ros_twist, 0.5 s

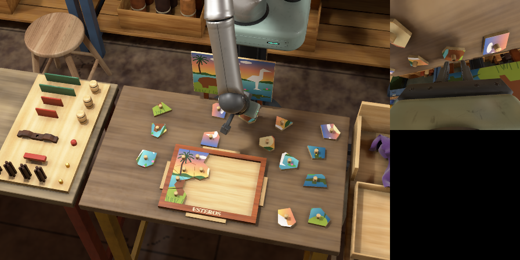R 411 75 44, -53 14 -84, -26 -97 0, 28. Base. Camera 1502 222 1480, -55 -17 -81, -22 97 -5

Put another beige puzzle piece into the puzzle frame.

twist: {linear: {x: 0.001, y: 0.004, z: -0.019}, angular: {x: 0.00, y: 0.00, z: 0.00}}
gripper: {position: 0.028}
cmd_vel: {linear: {x: 0.000, y: 0.000}, angular: {z: 0.000}}
